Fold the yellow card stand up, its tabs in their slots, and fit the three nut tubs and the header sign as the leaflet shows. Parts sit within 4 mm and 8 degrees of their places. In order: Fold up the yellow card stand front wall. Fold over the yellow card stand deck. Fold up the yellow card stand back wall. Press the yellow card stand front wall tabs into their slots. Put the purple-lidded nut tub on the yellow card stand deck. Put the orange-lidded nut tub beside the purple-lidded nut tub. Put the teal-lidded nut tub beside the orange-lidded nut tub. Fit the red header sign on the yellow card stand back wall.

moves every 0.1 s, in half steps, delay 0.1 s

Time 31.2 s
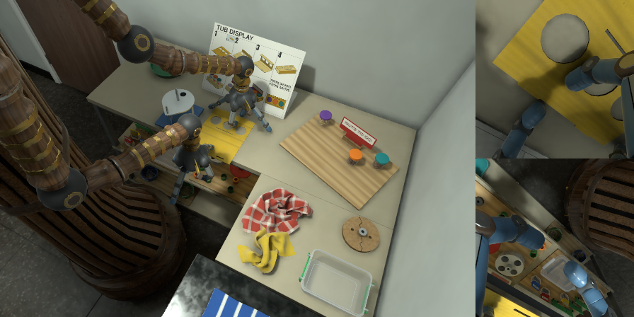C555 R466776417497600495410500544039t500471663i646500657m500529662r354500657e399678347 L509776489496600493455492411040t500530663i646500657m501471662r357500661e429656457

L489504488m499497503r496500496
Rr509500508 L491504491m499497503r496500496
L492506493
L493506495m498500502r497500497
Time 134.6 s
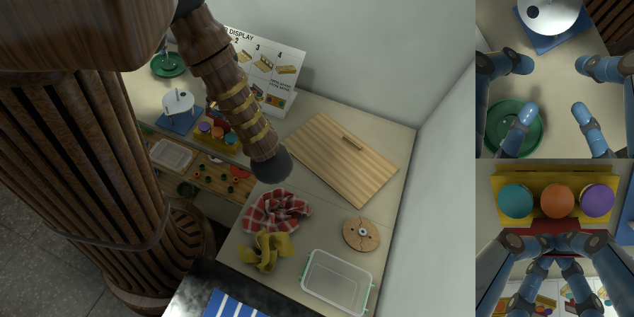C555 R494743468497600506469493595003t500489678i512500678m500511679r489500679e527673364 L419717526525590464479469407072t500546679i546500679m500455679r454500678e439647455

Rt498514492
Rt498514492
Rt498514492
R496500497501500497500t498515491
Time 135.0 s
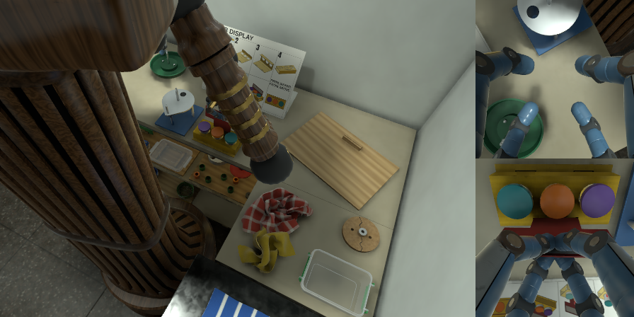C555 R494744468497600506469493595003t500489678i512500678m500511678r489500679e527673364 L419717526525590464479469407072t500546679i546500679m500455679r454500678e439647455

R493504499499500494500t498515491
R489506501498500492500t498515491
R488508502497500490500t498515492
R491510500t498515492
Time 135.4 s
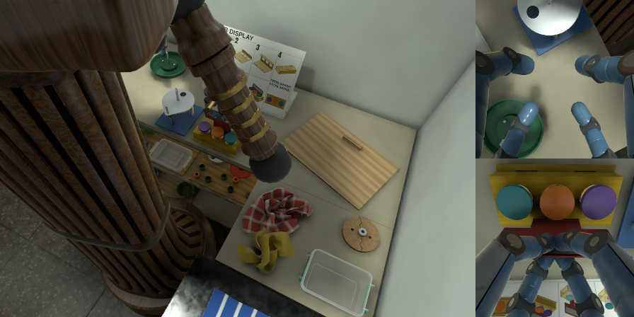C555 R493745468501600505468496595003t500489678i512500678m500511679r489500679e526674366 L419717526525590464479469407072t500546679i546500679m500455679r454500678e439647455

R495514498498500496500t497514491
R496518497t497514491
R496520497t497514491
R499518498t497514491i483503490e503500505
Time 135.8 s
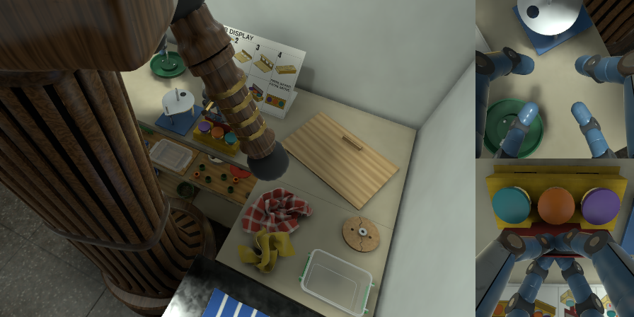C555 R492749468503600503468498595003t500489678i512500678m500511679r489500679e525675368 L419717526525590464479469407072t500546679i546500679m500455679r454500678e439647455

R497512499t497514491e505500504
R497508499t497514491e502500504
Rt497515491
Rt497515492
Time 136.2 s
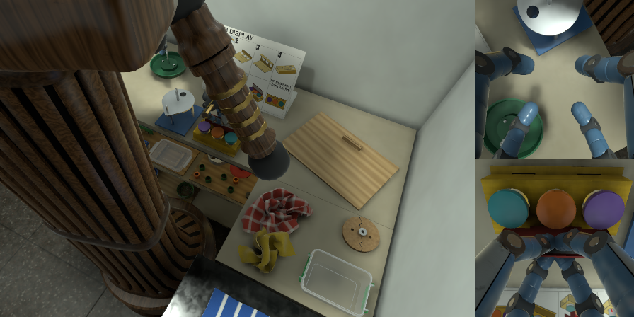C555 R492752468503600503468498595003t500489678i512500678m500511679r489500679e526675368 L419717526525590464479469407072t500546679i546500679m500455679r454500678e439647455

Rt497514492
Rt497515491
Rt497515491m500478486
Rt497515491
R497500499t499507495i491502495m500489493r513497492
Rt500499500i499500500m499500500r501500500
Ri501500500m500501500r499500500
Rt500499500i502500500m500501500r499500500
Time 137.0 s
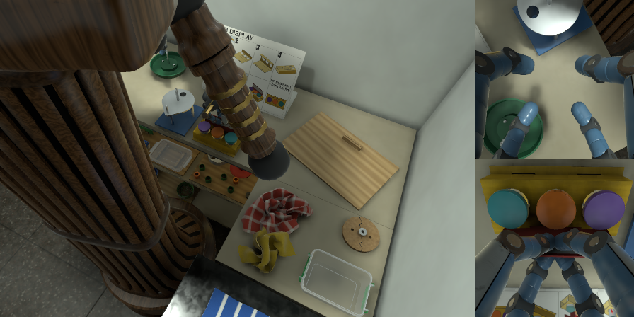C555 R492752468503600503468498595006t500487679i512500679m499513679r488500680e526675368 L419717526525590464479469407072t500546679i546500679m500455679r454500678e439647455

R498500496t500498500i502501499m500501499r499499499
Rt500497499i503501499m501502499r498499499
Rt500491500i510501500m501508500r490499499
Rt500487500i513500501m501511500r485499499
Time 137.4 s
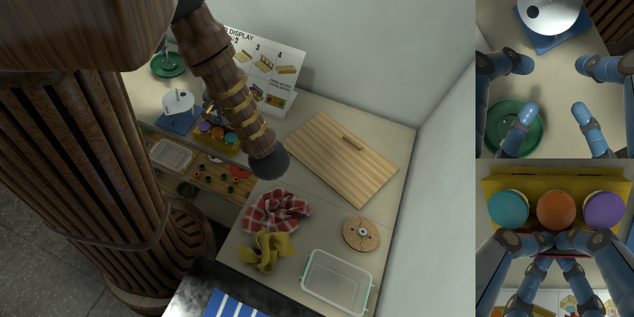C555 R492752468503600503468498595011t500485678i515500678m500515678r486500679e526675368 L419717526525590464479469407072t500546679i546500679m500455679r454500678e439647455

Rt500492500i509500501r489500500
Rt500497500i503500501r495500501
Rr500500501
hold
hold
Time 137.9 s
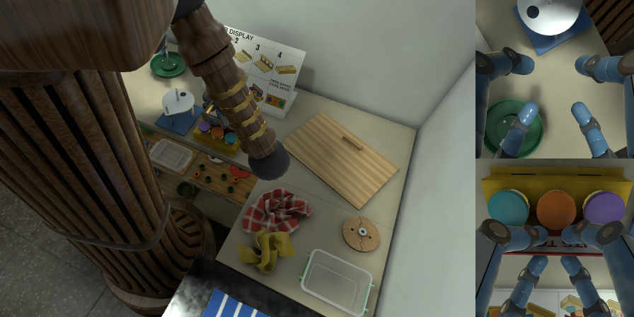C555 R492752468503600503468498595031t500475679i525500679m500525679r475500679e526675368 L419717526525590464479469407072t500546679i546500679m500455679r454500678e439647455

hold
R497482499
R497464499t500497500i503500500m500503500r497500500
R499452498t500492500i509500500m500509500r492500500
R499444498t500491500i510500500m500509500r491500500
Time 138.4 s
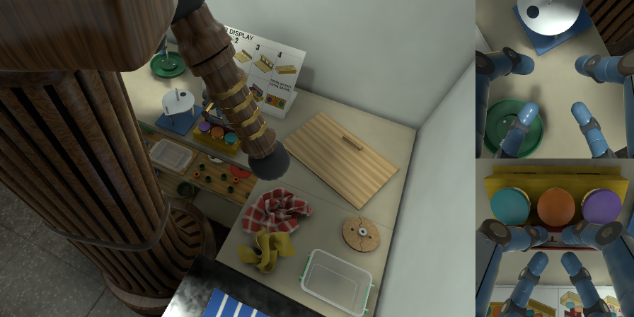C555 R492747468503600504468498595034t500473679i526500679m500526679r474500679e526675368 L419717526525590464479469407072t500546679i546500679m500455679r454500678e439647455

R497430499e503502510
R497420499e502502512
R497432499e498504513
R496452497
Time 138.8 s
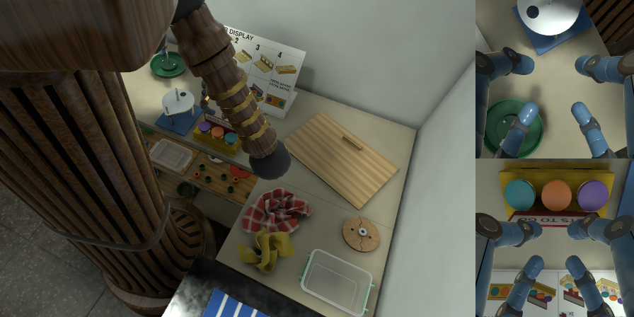C555 R492733468503600504468497595049t500465679i534500679m500534679r466500679e526675369 L419717526525590464479469407072t500546679i546500679m500455679r454500678e439647455

R496476497
R497492499
hold
hold
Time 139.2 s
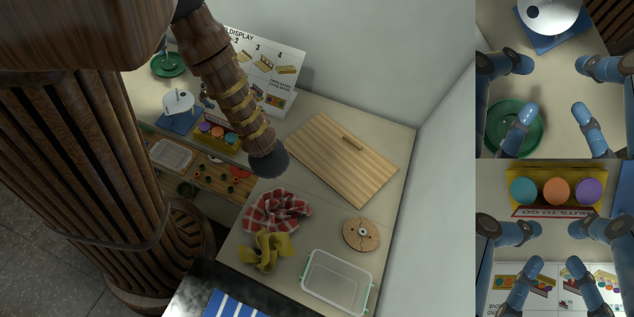C555 R492727468503600504468498595050t500465679i535500679m500534679r466500679e526675370 L419717526525590464479469407072t500546679i546500679m500455679r454500678e439647455

hold
hold
hold
hold
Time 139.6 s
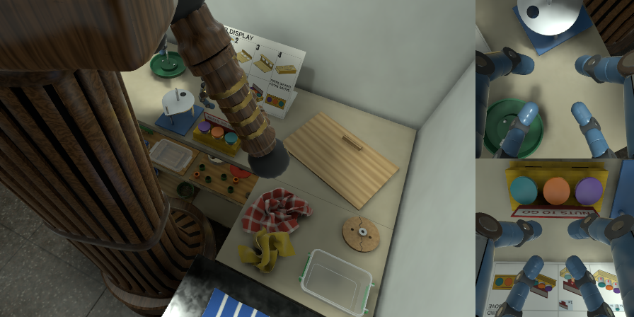C555 R492727468503600503468498595050t500465679i535500679m500534679r466500679e526675370 L419717526525590464479469407072t500546679i546500679m500455679r454500678e439647455

hold
hold
hold
hold
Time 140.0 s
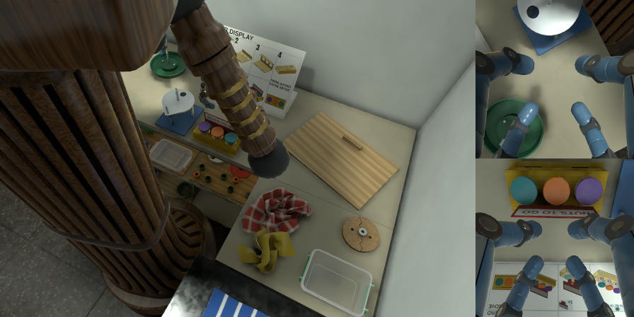C555 R492727468503600503468498595050t500465679i535500679m500534679r466500679e526675370 L419717526525590464479469407072t500546679i546500679m500455679r454500678e439647455

done
